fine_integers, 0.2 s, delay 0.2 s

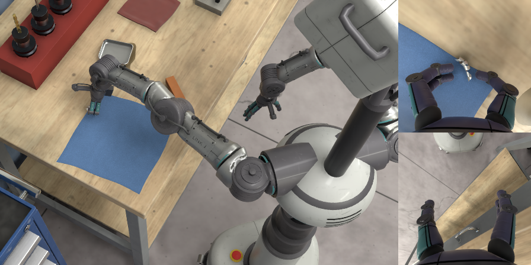R 274 30 904, 0 0 -100, 0 100 0, 83, tips 0 -50 96, 8 49 97, -8 49 97. L 413 484 911, 2 29 -96, 97 -24 -5, 27, tips 0 19 84, 8 -19 85, -8 -19 85. Camera -440 510 2334, 43 -18 -88, -29 -96 5
27432,3027,90450,-16,31413,1,8320,0,-4983,9610,760,4898,9687,-760,4898,9687,41338,48367,91057,-22935,-17901,-2937,2658,0,1935,8428,760,-1852,8484,-760,-1854,8483

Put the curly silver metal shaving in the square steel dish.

27434,3019,90453,-12,31409,5,8320,0,-4982,9610,760,4898,9687,-760,4898,9687,41836,48325,91066,-23097,-19146,-3887,2647,0,1929,8430,760,-1807,8501,-760,-1809,8500
